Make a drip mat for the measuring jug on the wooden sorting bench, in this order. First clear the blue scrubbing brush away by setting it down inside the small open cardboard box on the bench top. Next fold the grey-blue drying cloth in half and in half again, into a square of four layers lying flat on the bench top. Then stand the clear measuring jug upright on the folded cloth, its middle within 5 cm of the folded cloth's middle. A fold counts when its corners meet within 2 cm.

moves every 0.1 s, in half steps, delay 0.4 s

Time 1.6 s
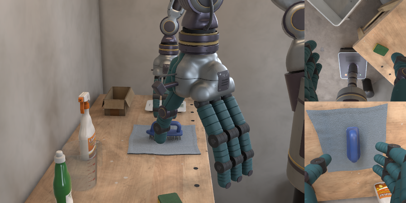C520 R516638620496600494489494401115t500420732i537563734m500563734r463563734e571451625 L526597438500600500435500576202t500620732i537383734m500383734r463383734e624462464

Rt500512500i500488500m500488500r500488500
R502494500t500512500i500489500m500489500r500489500
R504492500t500512500i500495500m500495500r500495500
Rt500512500i500496500m500496500r500496500
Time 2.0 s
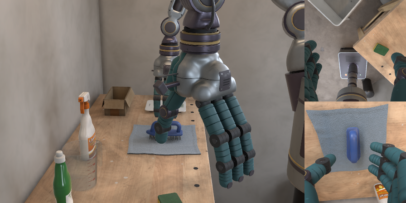C520 R517638620496600494489494401088t500433732i537549735m500549735r463549735e570451625 L527597437500600500435500576202t500620732i537383734m500383734r463383734e624461464

Rt500512500
Rt500512500
Rt500501500
Rt500506498i500495499m500495499r500495499
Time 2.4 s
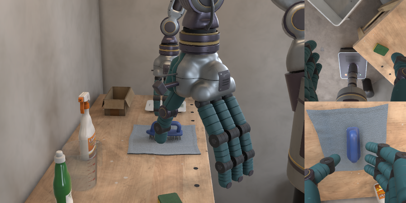C520 R517638620496600494489494401065t500446732i537540734m500540734r463540734e571451624 L527597437500600500435500576202t500620732i537383734m500383734r463383734e624462464

Rt500503500i500497500m500497500r500497500
R504504502
R504514502t500503501
R504532504502498500500t500504500
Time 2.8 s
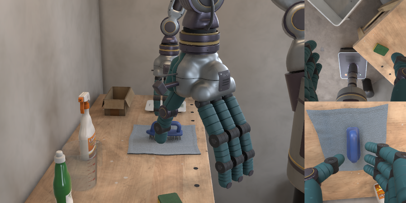C520 R516638620496600494489494401055t500454732i537537734m500537734r463537734e571451624 L526597437500600500435500576202t500620732i537383734m500383734r463383734e624462464

R504546504t500504500
R504550502t500505499i500497500m500497500r500497500
R504544500500498502500t500509498i500495499m500495499r500495499
R506532500t500501500i500499500m500499500r500499500
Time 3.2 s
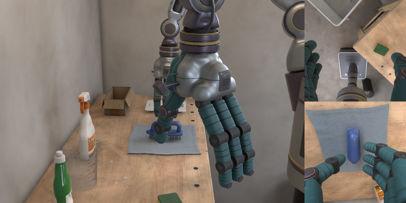C520 R517641621496600495490494401049t500459732i537535734m500535734r463535734e568453625 L527597437500600500435500576202t500620732i537383734m500383734r463383734e624461464

R506520500t500499501i500502500m500502500r500502500
hold
hold
R502496500
